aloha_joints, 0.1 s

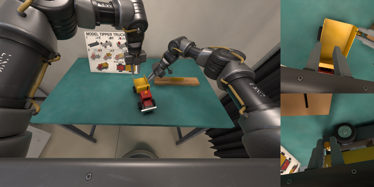R joints 88 14 -94 52 -68 37 29, 629 -64 57, -17 61 -77, -96 -27 0, 13. L joints 117 -4 -118 72 -70 35 0, 580 28 164, 0 0 -100, 27 -96 0, 24. Torso joints 703. Base. Head 0 52. Camera 125 0 532, 62 0 -79, 0 -100 0
[2.036, -0.062, -2.055, 1.249, -1.228, 0.603, 0.004, 0.22, 1.531, 0.246, -1.639, 0.910, -1.178, 0.645, 0.500, 0.12, 0.703, 0.000, 0.000, 0.000, 0.002, 0.906]

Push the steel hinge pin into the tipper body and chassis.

[2.028, -0.060, -2.055, 1.254, -1.223, 0.593, 0.009, 0.22, 1.529, 0.247, -1.659, 0.933, -1.142, 0.646, 0.531, 0.00, 0.707, 0.000, 0.000, 0.000, 0.003, 0.906]
